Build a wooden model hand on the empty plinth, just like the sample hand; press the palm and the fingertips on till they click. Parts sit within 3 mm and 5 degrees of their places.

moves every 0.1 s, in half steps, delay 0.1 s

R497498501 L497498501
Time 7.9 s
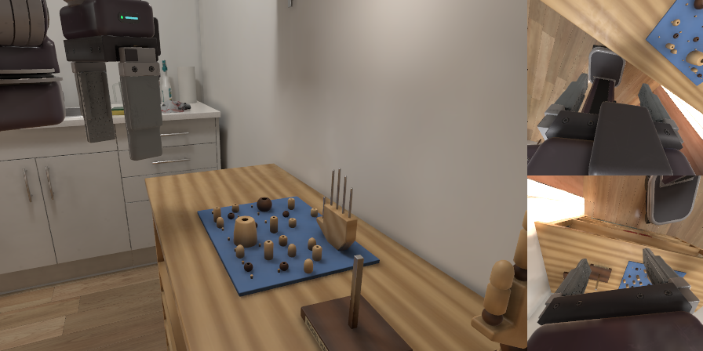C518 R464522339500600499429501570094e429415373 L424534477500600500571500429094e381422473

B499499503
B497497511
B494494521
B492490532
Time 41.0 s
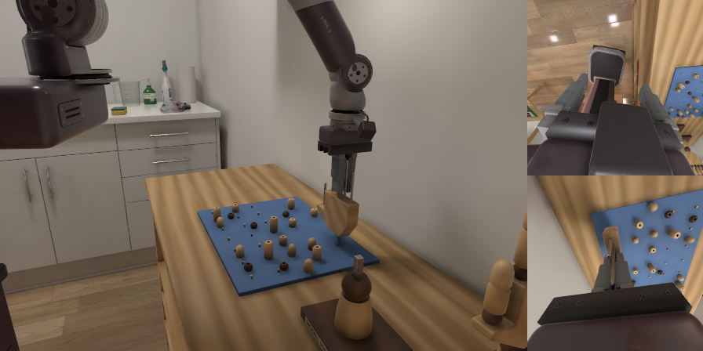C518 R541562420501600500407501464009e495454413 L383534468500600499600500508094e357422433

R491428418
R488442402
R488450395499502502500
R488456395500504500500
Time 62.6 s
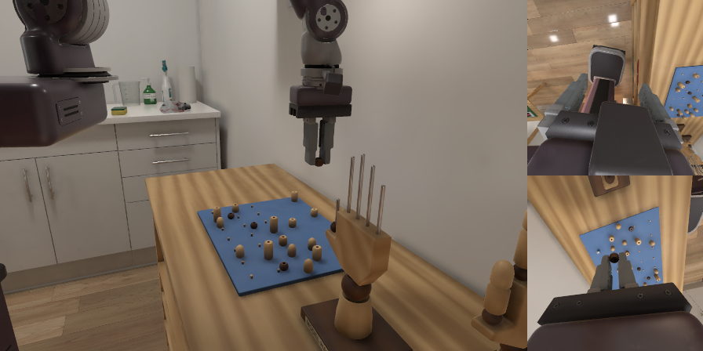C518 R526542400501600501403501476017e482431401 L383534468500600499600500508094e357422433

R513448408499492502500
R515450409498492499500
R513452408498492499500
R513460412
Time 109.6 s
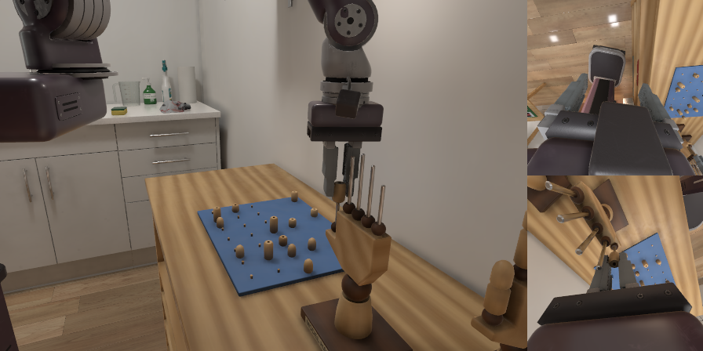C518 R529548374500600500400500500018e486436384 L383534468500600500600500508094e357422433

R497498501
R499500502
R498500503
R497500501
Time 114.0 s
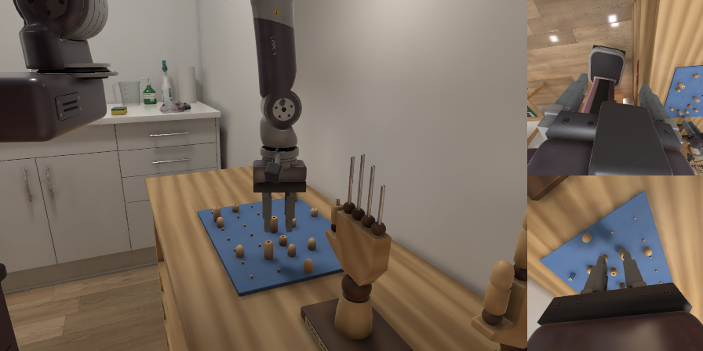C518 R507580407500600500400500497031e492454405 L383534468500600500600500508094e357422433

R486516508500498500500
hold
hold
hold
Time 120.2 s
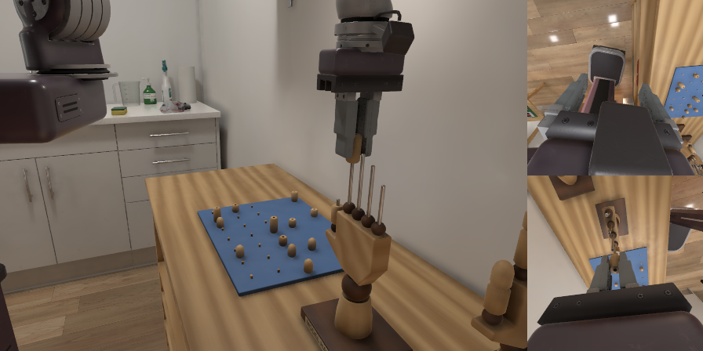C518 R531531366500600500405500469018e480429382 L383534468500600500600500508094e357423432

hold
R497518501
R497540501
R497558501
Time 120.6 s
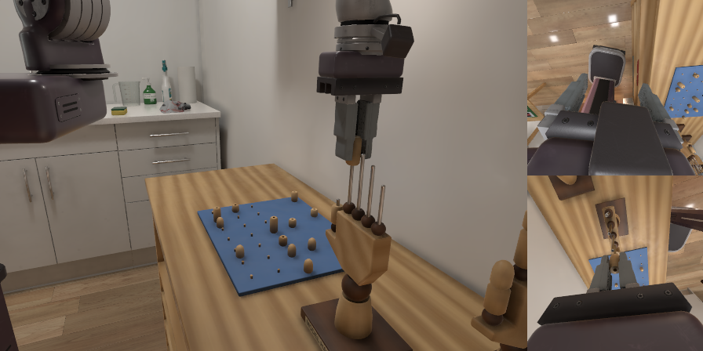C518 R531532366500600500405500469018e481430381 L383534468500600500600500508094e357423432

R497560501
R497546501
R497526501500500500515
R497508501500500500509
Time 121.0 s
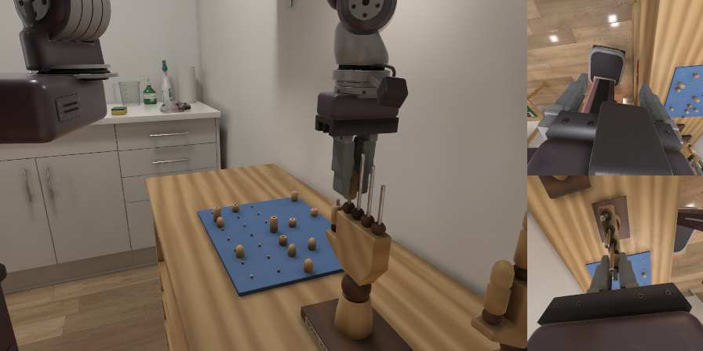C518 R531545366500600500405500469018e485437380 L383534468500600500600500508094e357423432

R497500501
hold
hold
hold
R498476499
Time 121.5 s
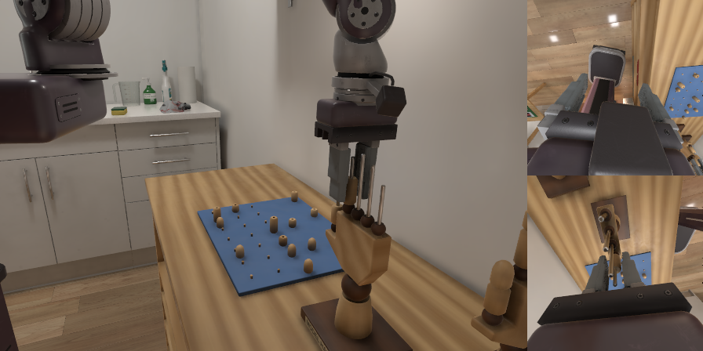C518 R531546366499600500405500469027e486438380 L383534468500600500600500508094e357423432

R498450499
R497432501
R495430504
R493458519
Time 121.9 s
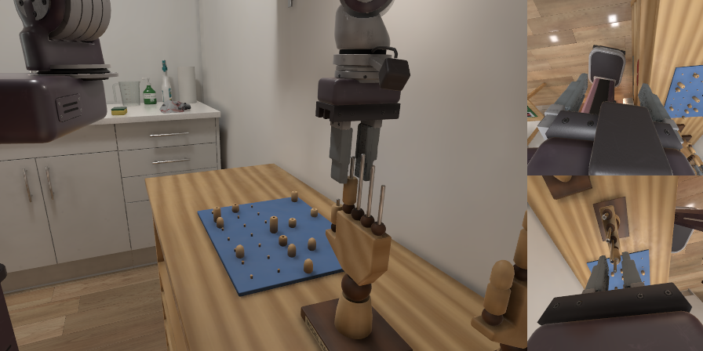C518 R531537366500600500405500469027e482432381 L383534468500600500600500508094e357423432

R487498538500500500500
R478528564
R472542583
R468548590
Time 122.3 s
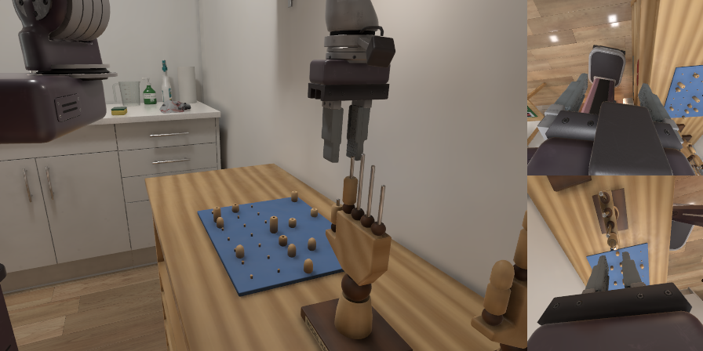C518 R528535374500600500405500469027e480429386 L383534468500600500600500508094e357423432

R466550593500500500505
R466552593
R467554592500500500503
R469554588
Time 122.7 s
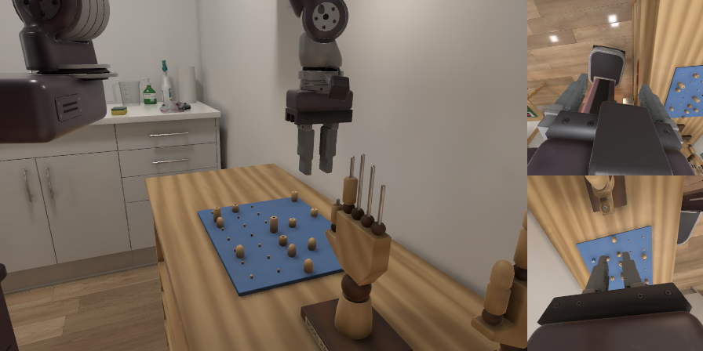C518 R522546394500600499405500469027e483431396 L383534468500600500600500508094e357423432

R469556588503500499504
R469556588
R469560588
R471562585
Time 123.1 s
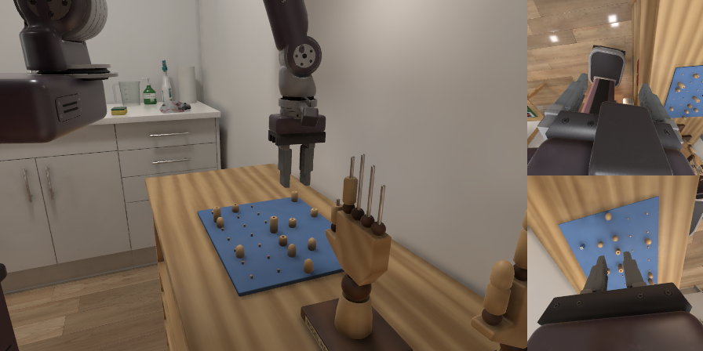C518 R516559414500600499405500469031e486439409 L383534468500600500600500508094e357423432

R472566583
R473572577
R477574566
R482566545
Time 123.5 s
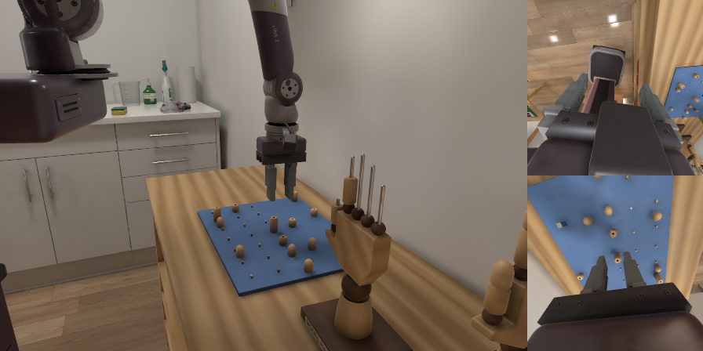C518 R510574432500600500405500469031e488451424 L383534468500600500600500508094e357423432

R490552524
R495526509
hold
hold
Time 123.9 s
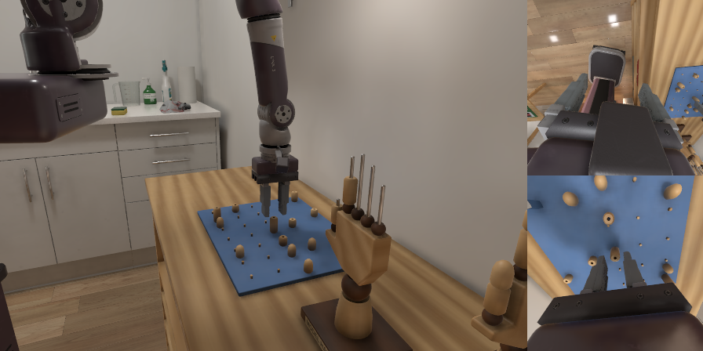C518 R507585439500600500405500469031e489461430 L383534468500600500600500508094e357423432

hold
hold
hold
R501498498
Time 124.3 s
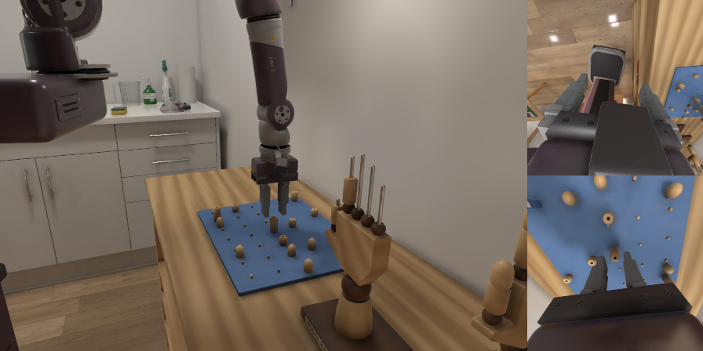C518 R507585439500600500405500469031e489461430 L383534468500600500600500508094e357423432

hold
R499498497
hold
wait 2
R497516501
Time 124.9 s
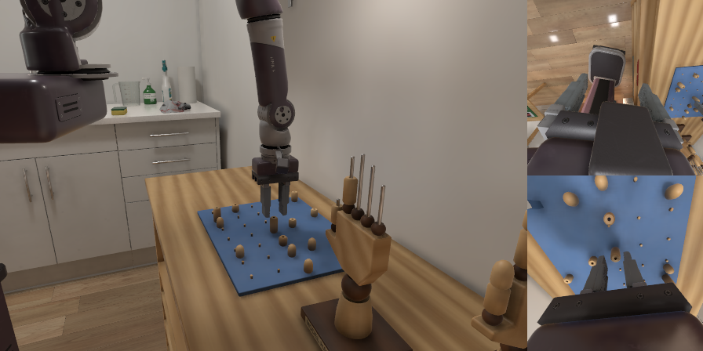C518 R508585439500600501405500469031e489461430 L383534468500600500600500508094e357423432

R497534501
R497540501
R498536499
R497522498
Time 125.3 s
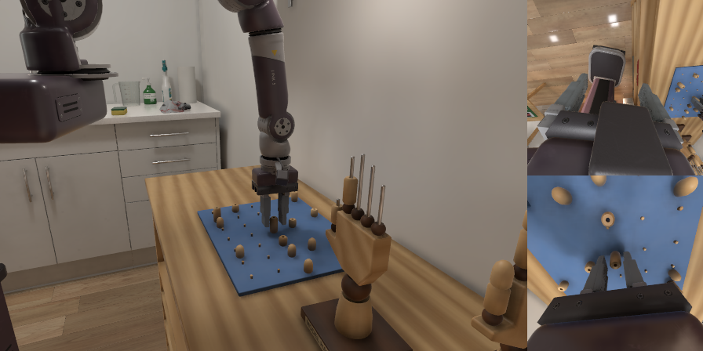C518 R507593439500600500405500469031e490467431 L383534468500600500600500508094e357423432

hold
hold
R498496499498500499469
hold
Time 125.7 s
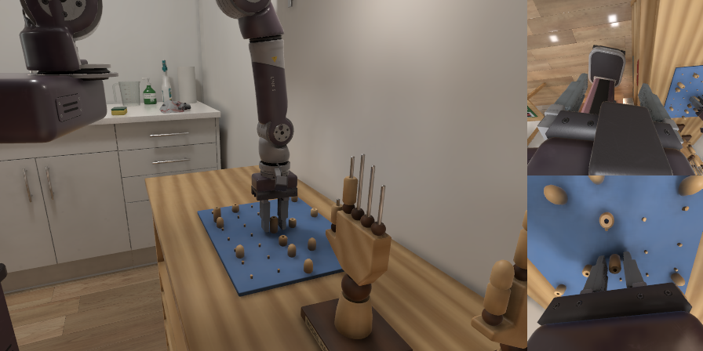C518 R507595439500600500405500469031e491470431 L383534468500600500600500508094e357423432

hold
hold
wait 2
R499478497
R500454496
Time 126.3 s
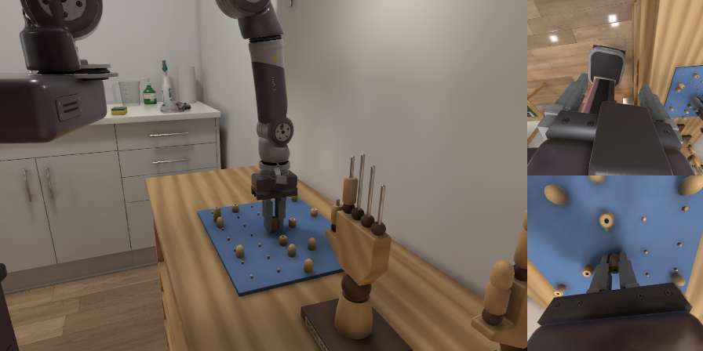C518 R507595439500600500405500469018e490470431 L383534468500600500600500508094e357423432

R504432481
R509416466
R513412450
R518412438
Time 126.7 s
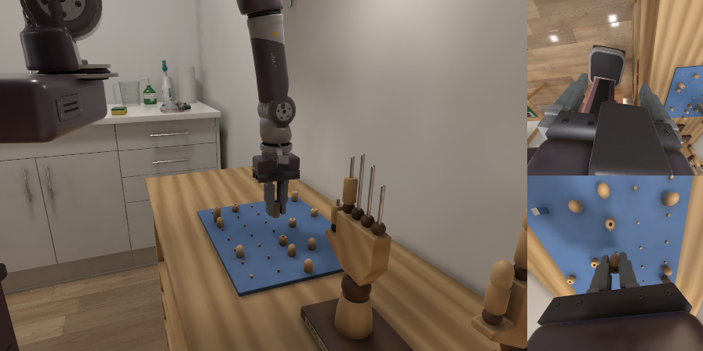C518 R508584437501600500405501469018e489457427 L383534468500600499600500508094e357423432

R520416431
R522422427499500502500
R523426425
R524428424
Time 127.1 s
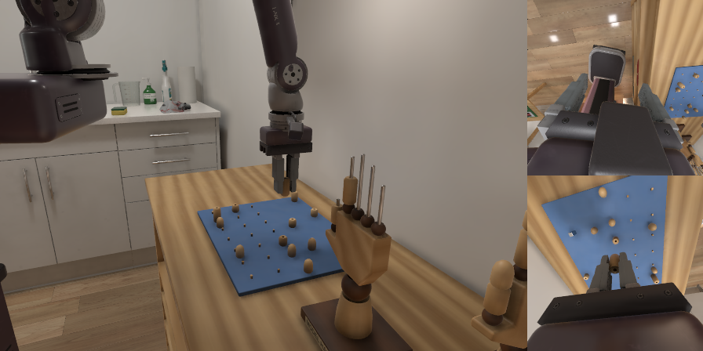C518 R513563421501600500405501469018e486441415 L383534468500600499600500508094e357423432

R525430422
R525430419
R524434417
R527436416
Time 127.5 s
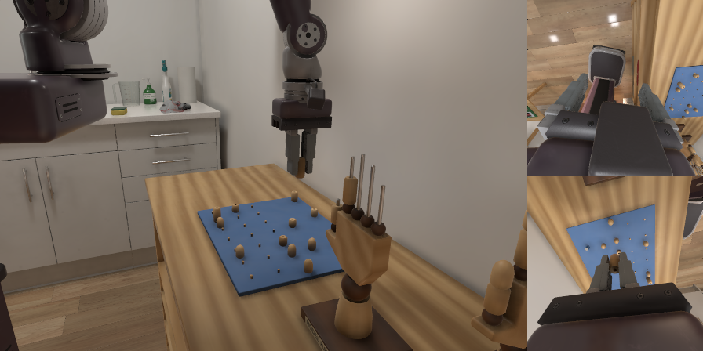C518 R519548404501600500405501469018e482431402 L383534468500600499600500508094e357423432

R528438414500498500500
R528442414
R527444411
R529446408
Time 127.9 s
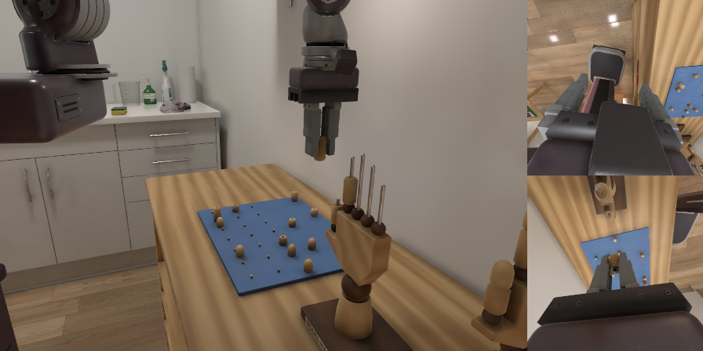C518 R524535386500600501405501468018e478426392 L383534468500600500600500508094e357423432

R530452406
R528462410
R521480429
R512496452
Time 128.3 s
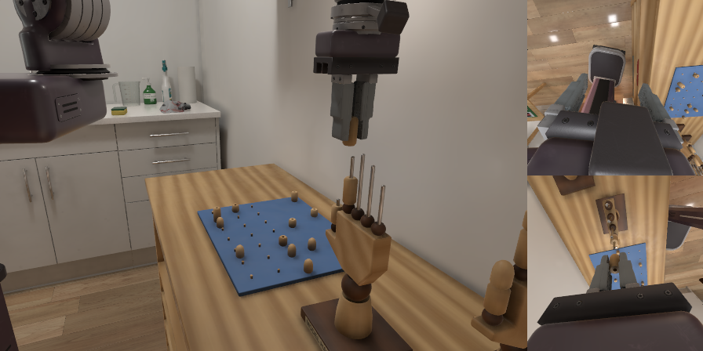C518 R531525367500600501405500468018e478426383 L383534468500600500600500508094e357423432

R505502475
hold
hold
hold
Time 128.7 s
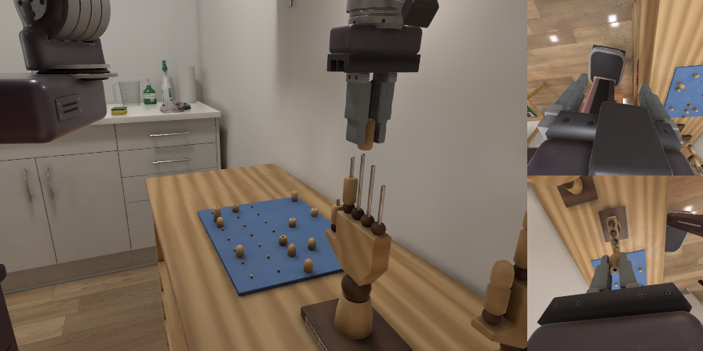C518 R533525360500600500405500468018e479428379 L383534468500600500600500508094e357423432

hold
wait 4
R496500502
R496504502
R498506503
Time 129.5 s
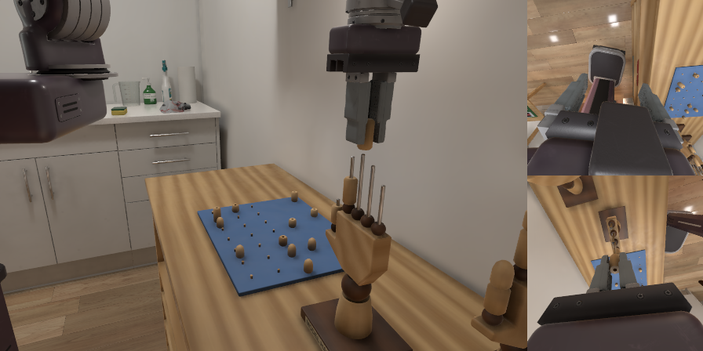C518 R533525360500600500405500468018e479428379 L383534468500600500600500508094e357423432

R498506503
R496504502
R496502502
R497502501
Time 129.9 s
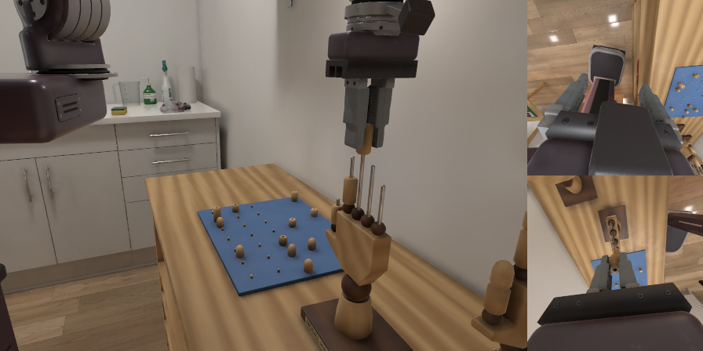C518 R533526361500600500405500468018e479428380 L383534468500600500600500508094e357423432

R497504501
R498504499
hold
R499506497
R498506499
R498498499
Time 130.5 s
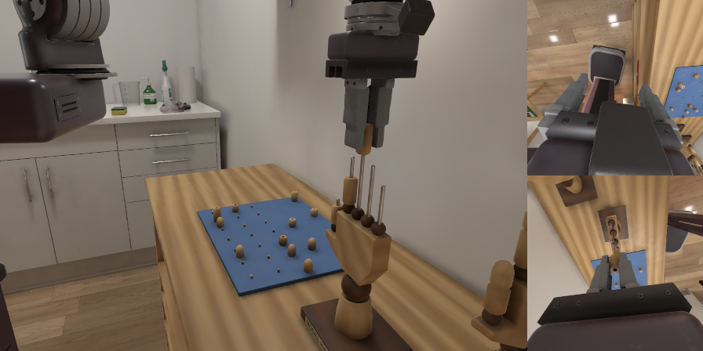C518 R533526361500600500405500468018e479429379 L383534468500600500600500508094e357423432

hold
hold
hold
R497498501
hold
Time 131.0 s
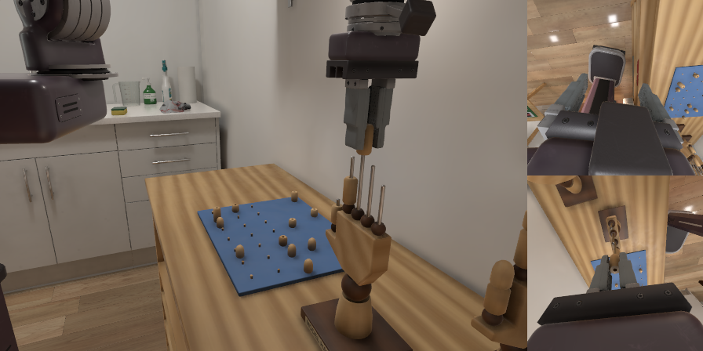C518 R533526360500600500405500468018e479429379 L383534468500600500600500508094e357423432

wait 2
R498498499
R500500500
hold
R498498503
hold
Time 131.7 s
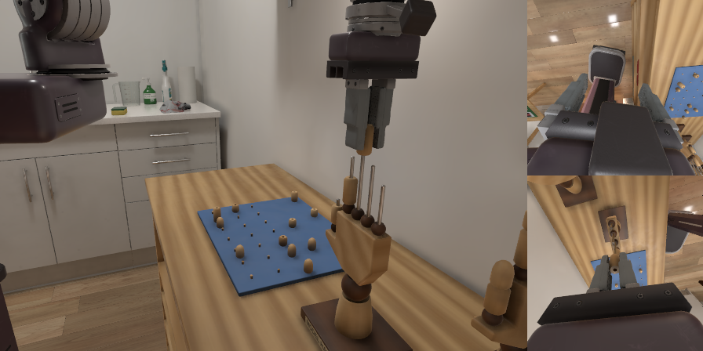C518 R533526360500600500405500468018e480429379 L383534468500600500600500508094e357423432

R496500502
hold
R496500500
hold
R498500499
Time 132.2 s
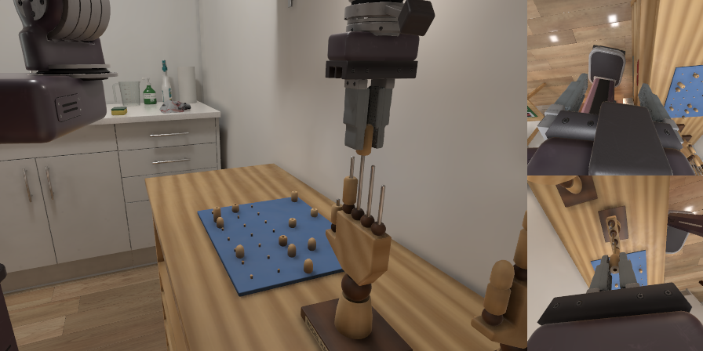C518 R533527360500600500405500468018e479429379 L383534468500600500600500508094e357423432

R500500500
hold
R499500502
R499502502
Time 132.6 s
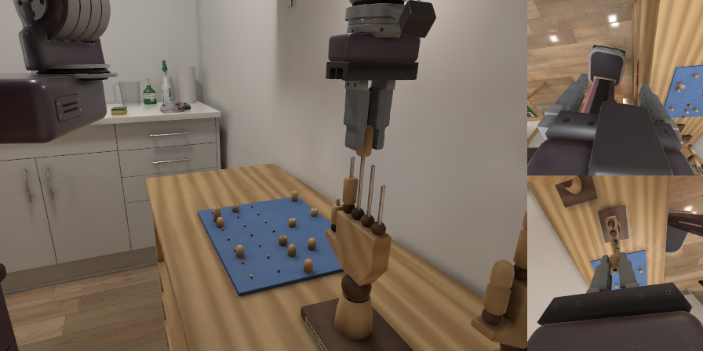C518 R533527360500600500405500468018e480429379 L383534468500600500600500508094e357423432

hold
R499504502
R499506502
hold
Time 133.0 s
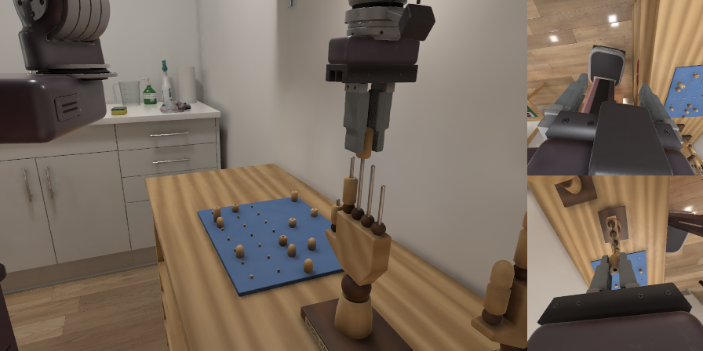C518 R533528360500600500405500468018e480429379 L383534468500600500600500508094e357423432

hold
hold
R497514501
R497530501
R499546502
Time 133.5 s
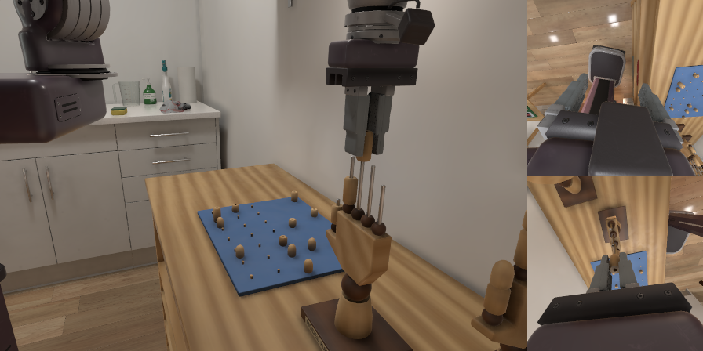C518 R533529360500600500405500468018e480430379 L383534468500600500600500508094e357423432

R499554502
R497556501
R497548501
R499532502
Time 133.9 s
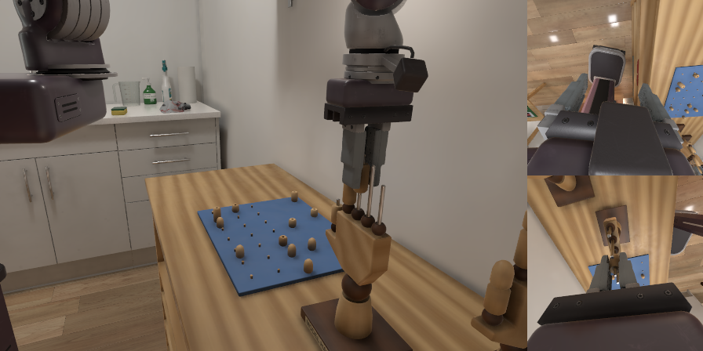C518 R533541360500600500405500468018e484437378 L383534468500600500600500508094e357423432

R499516502500500500514
R497506501500500500509
hold
R497498501
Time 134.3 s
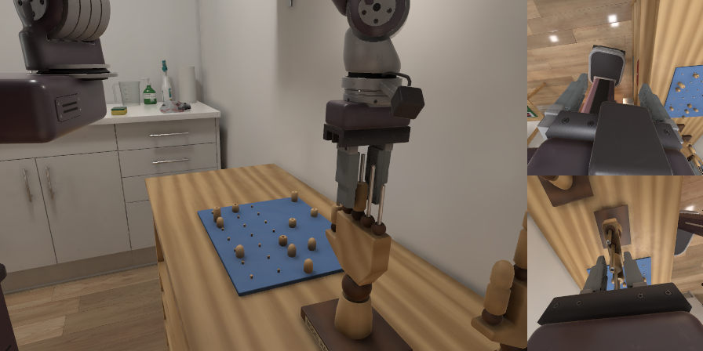C518 R533546360500600500405500468027e486440377 L383534468500600500600500508094e357423432

hold
hold
R497476501
R497450501
R497426501
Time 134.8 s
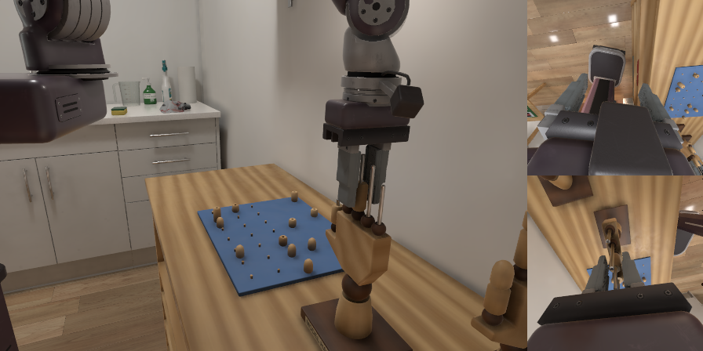C518 R533544360500600500405500468027e485439377 L383534468500600500600500508094e357423432

R496416502
R492434514
R484462530
R466494557
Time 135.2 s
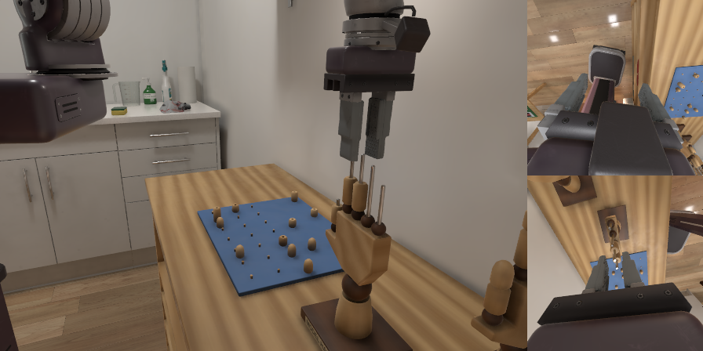C518 R533530361500600500405500468027e480429380 L383534468500600500600500508094e357423432

R454516577
R446528587
R445532588
R445536586
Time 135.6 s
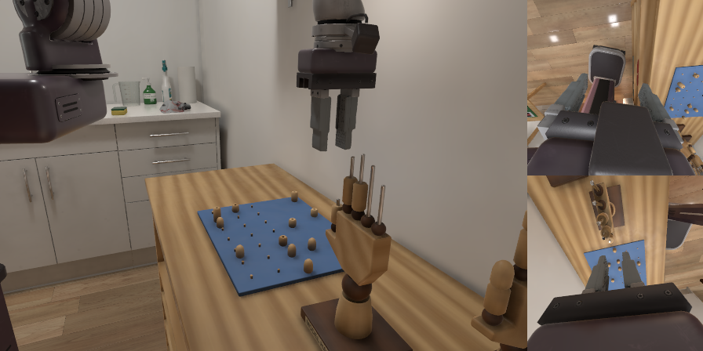C518 R524531377500600500405500468027e476424388 L383534468500600500600500508094e357423432

R445540586500500500504
R444544583
R445544581
R445546581
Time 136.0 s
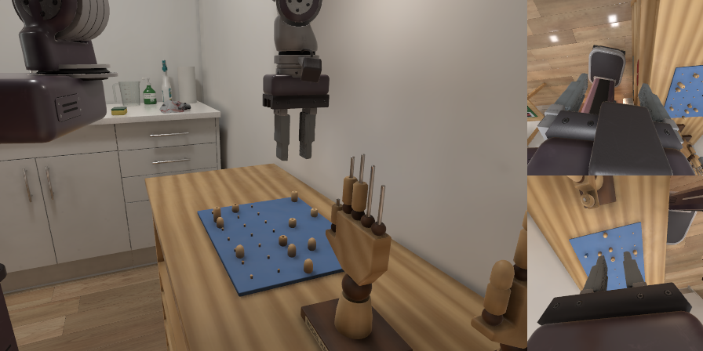C518 R512541395500600499405500468031e475424397 L383534468500600500600500508094e357423432

R443548580
R443548580
R444548579
R442550578
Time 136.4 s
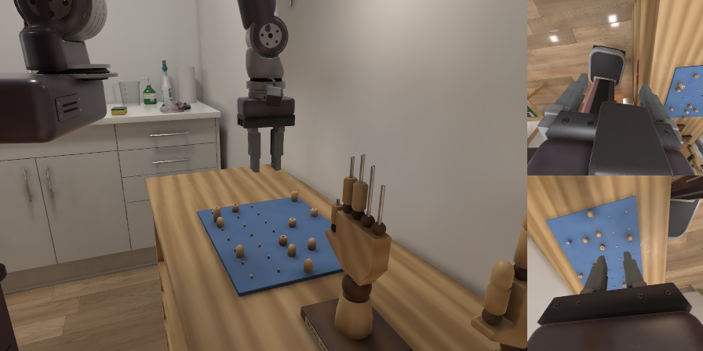C518 R501551413500600499405500468031e476429409 L383534468500600500600500508094e357423432

R443552576
R445554574
R446554575
R447554573e478554573 Le503500502
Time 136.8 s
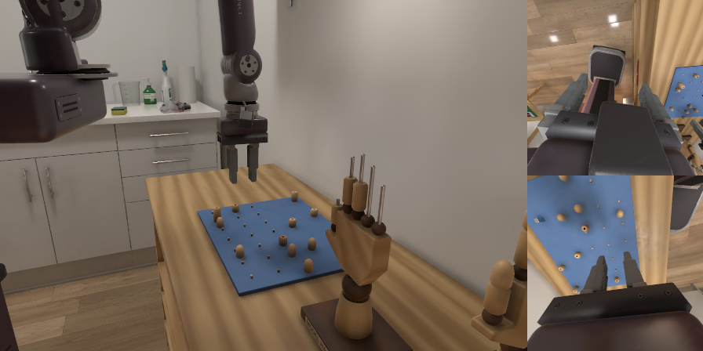C518 R490561428500600499405500468031e477437425 L383534468500600500600500508094e357423432

R448556572e476556576
R449560570e474560580
R455560564501500498500e466562566 Le503500502
R470550547e473554542
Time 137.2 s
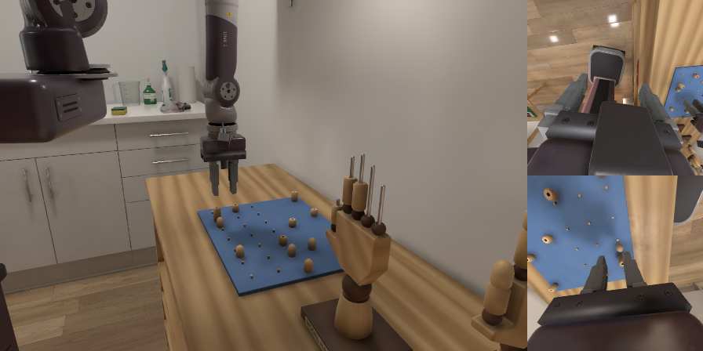C518 R477576446500600499405500468031e473449443 L383534468500600500600500508094e357422433

R482538527
R491522511
hold
hold
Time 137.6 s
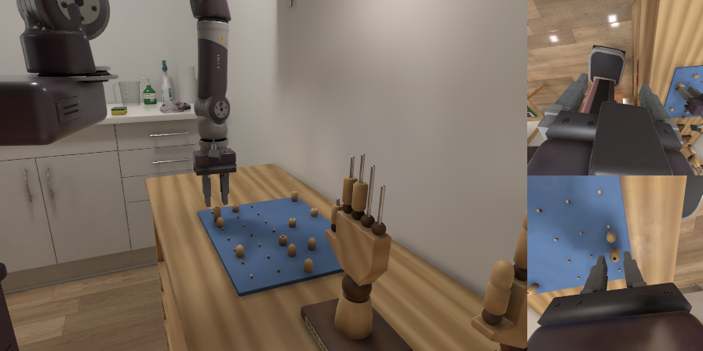C518 R472585453500600500405500468031e469458450 L383534468500600500600500508094e357422432

hold
hold
hold
hold
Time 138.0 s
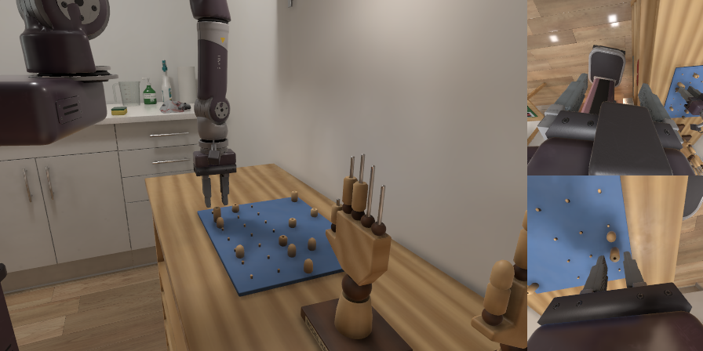C518 R472585454500600500405500468031e469458450 L383534468500600499600500508094e357423432

R499498497
hold
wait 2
R498516499
R499534502
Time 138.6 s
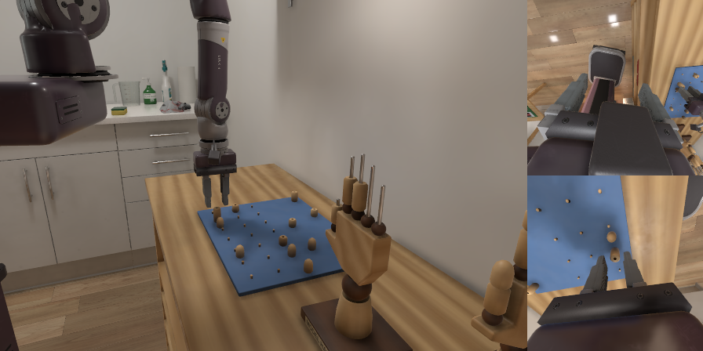C518 R472586453500600500405500468031e469458450 L383534468500600500600500508094e357422432

R499540502
R498536499
R498522499
hold
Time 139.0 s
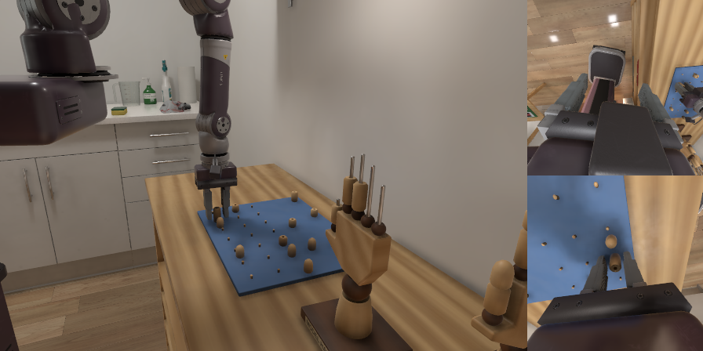C518 R472595454500600500405500468031e470467451 L383534468500600500600500508094e357422432

hold
R498496496500500500469
hold
hold
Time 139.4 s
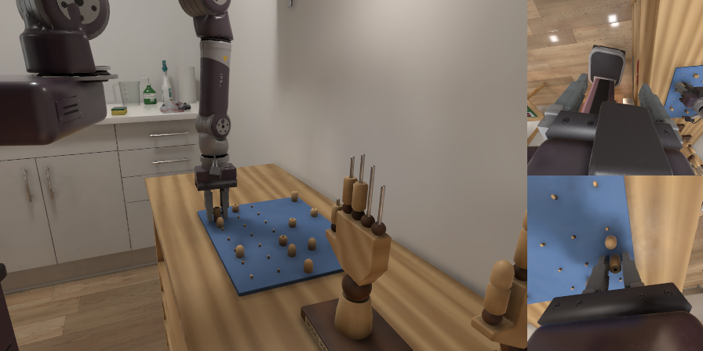C518 R472595454500600500405500468018e470468452 L383534468500600500600500508094e357422432

hold
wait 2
R498478499
R499456497
R505430487
